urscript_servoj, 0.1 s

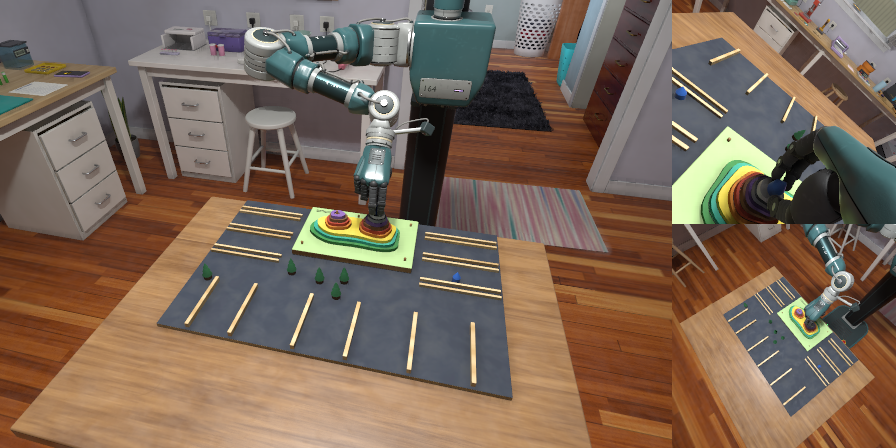R joints 97 51 -112 131 39 -73 92, 481 -107 112, 7 -2 -100, 100 0 7, 12, tips 15 31 124, 24 60 125, 6 56 125, -10 43 56, -22 42 51. Torso joints 615. Camera 1282 -31 667, -78 -17 -60, -21 98 0
servoj([1.6902, 0.8860, -1.9470, 2.2847, 0.6876, -1.2789, 1.6088])
rq_move(222)
set_thumb([0.015, 0.031, 0.124])
set_index([0.024, 0.060, 0.125])
set_middle([0.006, 0.056, 0.125])
set_ring([-0.010, 0.043, 0.056])
set_little([-0.022, 0.042, 0.051])
set_torso([0.615])

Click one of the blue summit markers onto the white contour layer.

servoj([1.6949, 0.8879, -1.9441, 2.2873, 0.6941, -1.2812, 1.6054])
rq_move(188)
set_thumb([0.015, 0.023, 0.124])
set_index([0.024, 0.068, 0.125])
set_middle([0.006, 0.070, 0.125])
set_ring([-0.010, 0.041, 0.059])
set_little([-0.021, 0.040, 0.053])
